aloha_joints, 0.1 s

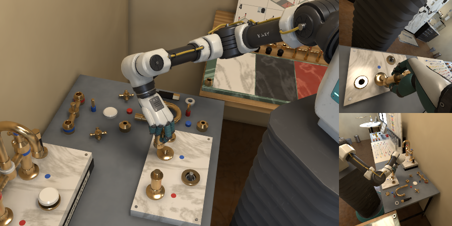R joints -2 52 105 89 -97 -88, 310 -356 126, 1 0 -100, -24 97 0, 22, tips 16 28 124, 24 64 125, 6 65 125, -10 43 56, -22 42 51. Torso joints 453. Base. Camera 701 304 938, -39 -62 -69, -88 46 8
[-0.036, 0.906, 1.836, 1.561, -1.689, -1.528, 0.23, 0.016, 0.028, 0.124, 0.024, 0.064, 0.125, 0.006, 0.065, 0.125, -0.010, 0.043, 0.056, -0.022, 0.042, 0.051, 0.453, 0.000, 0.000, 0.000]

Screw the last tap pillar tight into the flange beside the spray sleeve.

[-0.074, 0.911, 1.885, 1.570, -1.716, -1.565, 0.08, 0.017, 0.046, 0.118, 0.022, 0.055, 0.122, 0.005, 0.056, 0.122, -0.011, 0.043, 0.056, -0.021, 0.042, 0.051, 0.453, 0.000, 0.000, 0.000]
